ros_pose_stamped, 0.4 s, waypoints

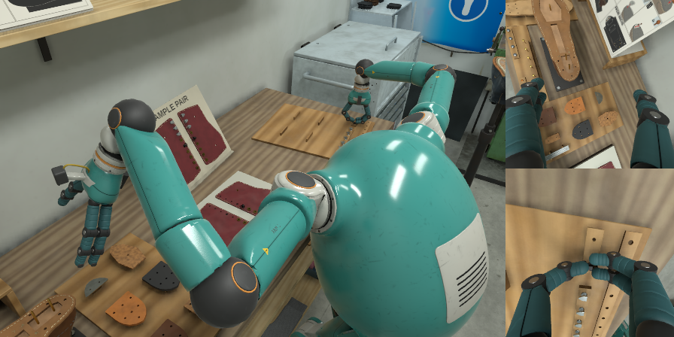R 503 -531 841, 1 0 -100, -79 -61 0, 2, tips 0 -10 130, 12 7 131, -12 10 132. L 244 625 1129, 20 54 -82, 98 -7 19, 126, tips 0 75 145, 12 -74 147, -12 -74 147. Base. Camera -338 676 1611, 64 -50 -58, -62 -79 0
right_pose: {position: {x: 0.5031, y: -0.5314, z: 0.8415}, orientation: {x: -0.897, y: 0.442, z: -0.003, w: 0.001}}
right_gripper: {position: 0.0016}
right_thumb: {thumb_x: 0.0000, thumb_y: -0.0101, thumb_z: 0.1304}
right_index: {index_x: 0.0115, index_y: 0.0074, index_z: 0.1309}
right_middle: {middle_x: -0.0115, middle_y: 0.0096, middle_z: 0.1319}
left_pose: {position: {x: 0.2437, y: 0.6255, z: 1.1293}, orientation: {x: -0.679, y: -0.670, z: -0.271, w: 0.129}}
left_gripper: {position: 0.1261}
left_thumb: {thumb_x: 0.0000, thumb_y: 0.0751, thumb_z: 0.1454}
left_index: {index_x: 0.0115, index_y: -0.0741, index_z: 0.1465}
left_middle: {middle_x: -0.0115, middle_y: -0.0741, middle_z: 0.1465}
base: {forward: 0.0000, left: 0.0000, turn_left: 0.000}

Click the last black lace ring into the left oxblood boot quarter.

right_pose: {position: {x: 0.5032, y: -0.5311, z: 0.8411}, orientation: {x: -0.897, y: 0.442, z: -0.003, w: 0.001}}
right_gripper: {position: 0.0001}
right_thumb: {thumb_x: 0.0000, thumb_y: -0.0077, thumb_z: 0.1277}
right_index: {index_x: 0.0115, index_y: 0.0059, index_z: 0.1294}
right_middle: {middle_x: -0.0115, middle_y: 0.0052, middle_z: 0.1292}
left_pose: {position: {x: 0.2438, y: 0.6254, z: 1.1293}, orientation: {x: -0.679, y: -0.670, z: -0.271, w: 0.129}}
base: {forward: 0.0000, left: 0.0001, turn_left: 0.000}
